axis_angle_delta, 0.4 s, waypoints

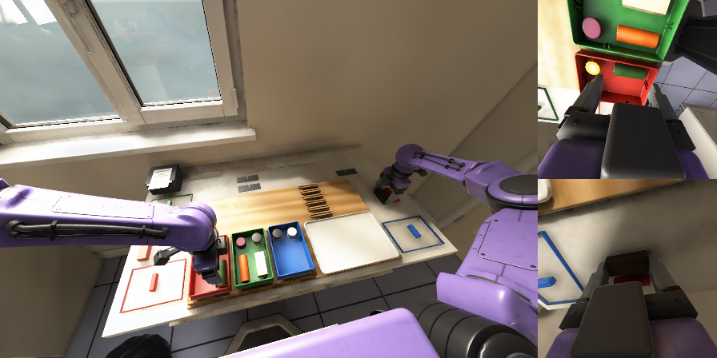R 497 -600 26, 0 0 -100, 100 0 0, 71. L 326 93 113, 0 0 -100, -100 0 0, 81. Base. Camera 128 -17 636, 67 -14 -73, -21 -98 0

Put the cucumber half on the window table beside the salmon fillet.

right position: 0.0 0.0 1.8; gripper: 8.5
left position: -0.1 0.1 -3.4
base: 0.0 0.0 0.0
